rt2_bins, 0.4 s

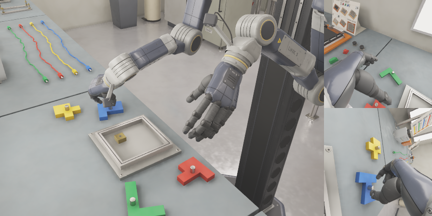R 488 -263 55, -36 -30 -89, 64 -77 0, 19, tips 15 23 125, 15 71 126, 6 44 74, -10 40 66, -21 39 60. L 459 160 245, 44 -40 -81, -62 -78 5, 96, tips 15 12 123, 21 -106 124, 4 -106 125, -13 -107 122, -28 -104 102. Base. Camera 828 600 644, -46 -69 -56, -84 55 1

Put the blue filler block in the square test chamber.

0 126 127 126 128 128 128 203 128 128 128 128 128 128 128 128 128 128 128 128 128 128 128 128 128 128 128 128 128 0 128 128 128 128 128 128 128 128 128 128 128 128 128 128 128 128 128 128
